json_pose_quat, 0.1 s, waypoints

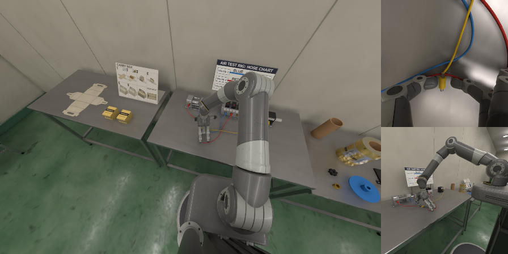R 596 188 3, 0 0 -100, -96 -28 0, 25, tips 0 -26 158, 30 123 159, 0 23 160, -30 125 157. Base. Camera 9 170 888, 55 11 -83, 19 -98 0
{"arm": {"position": [0.596, 0.188, 0.003], "rotation": [0.002, -0.800, 0.600, 0.000], "gripper": 0.025, "thumb": [0.000, -0.026, 0.158], "index": [0.030, 0.123, 0.159], "middle": [0.000, 0.023, 0.160], "ring": [-0.030, 0.125, 0.157]}, "base": [0.000, 0.000, 0.000]}

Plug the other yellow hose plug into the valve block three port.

{"arm": {"position": [0.598, 0.181, 0.002], "rotation": [0.001, -0.800, 0.600, 0.000], "gripper": 0.015, "thumb": [0.000, -0.021, 0.158], "index": [0.030, 0.125, 0.156], "middle": [0.000, 0.018, 0.160]}}
